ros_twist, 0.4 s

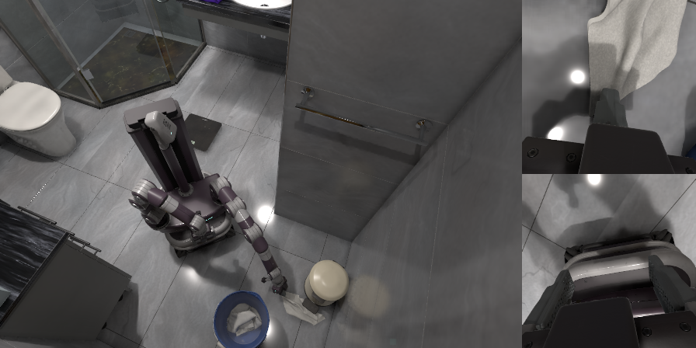R 286 14 388, 0 0 -100, 0 -100 0, 94. L 656 323 20, 44 10 -89, 63 -74 22, 0. Camera 878 92 1950, -46 19 -87, 39 92 0

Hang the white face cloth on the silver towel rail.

right_twist: {linear: {x: 0.000, y: 0.000, z: 0.000}, angular: {x: 0.00, y: 0.00, z: 0.00}}
right_gripper: {position: 0.094}
left_twist: {linear: {x: 0.003, y: 0.002, z: 0.025}, angular: {x: 0.03, y: 0.01, z: -0.06}}
left_gripper: {position: 0.013}
